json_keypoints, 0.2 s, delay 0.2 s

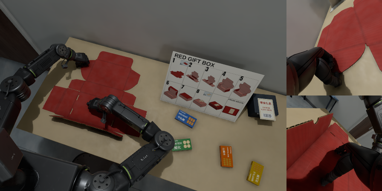R 413 -9 12, 1 3 -100, 13 99 3, 81, tips 13 -11 103, 17 89 104, 3 90 105, -10 90 102, -24 88 86. L 669 164 -4, -3 5 -100, -49 87 6, 5, tips 12 -14 91, 16 -27 66, 5 -37 62, -8 -34 55, -18 -33 50. Base. Camera 140 -334 1027, 38 9 -92, 24 -97 0
{"right": {"points": [411.2, -12.5, 132.3, 405.9, -58.5, 10.7, 419.2, 41.2, 14.1], "thumb": [12.7, -10.9, 103.1], "index": [17.5, 89.0, 104.3], "middle": [3.4, 89.7, 104.8], "ring": [-10.5, 90.3, 102.1], "little": [-23.5, 87.7, 85.8]}, "left": {"points": [672.2, 158.5, 116.3, 662.6, 175.2, -2.9, 674.9, 153.5, -4.3], "thumb": [12.0, -14.4, 90.7], "index": [16.5, -27.4, 65.6], "middle": [5.0, -36.8, 61.9], "ring": [-8.5, -33.6, 55.0], "little": [-17.8, -33.0, 49.9]}, "base": [0.0, 0.0, 0.000]}

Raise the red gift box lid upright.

{"right": {"points": [412.2, -10.8, 124.5, 405.9, -58.9, 3.8, 419.0, 40.8, 5.3], "thumb": [12.7, -7.9, 103.1], "index": [18.1, 88.8, 104.7], "middle": [3.5, 90.5, 105.5], "ring": [-10.4, 90.5, 102.0], "little": [-24.0, 88.2, 85.3]}, "left": {"points": [673.0, 156.0, 123.2, 663.5, 172.0, 4.1, 675.3, 151.1, 2.7], "thumb": [13.2, -15.7, 90.1], "index": [16.5, -27.3, 65.9], "middle": [5.0, -36.8, 61.8], "ring": [-8.5, -33.6, 55.3], "little": [-17.6, -33.0, 49.9]}, "base": [0.1, 0.0, 0.000]}
